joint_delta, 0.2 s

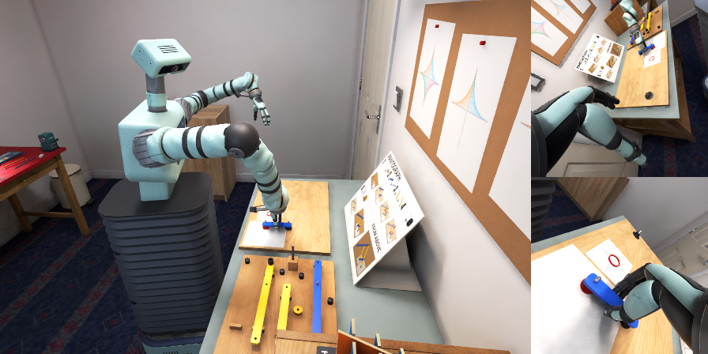R joints 105 53 -140 106 44 12 33, 434 -159 36, 1 0 -100, 23 97 0, 20, tips 13 22 105, 18 54 106, 4 55 105. L joints 20 84 6 106 140 -94 -8, 420 369 273, 0 0 -100, -50 87 0, 81, tips 13 10 103, 18 -89 104, 3 -90 105. Torso joints 244. Base. Camera 348 -1105 734, 5 88 -46, 100 -8 -5

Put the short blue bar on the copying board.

R500500500500500500500486t500501499i500498499m500498500 B500500500
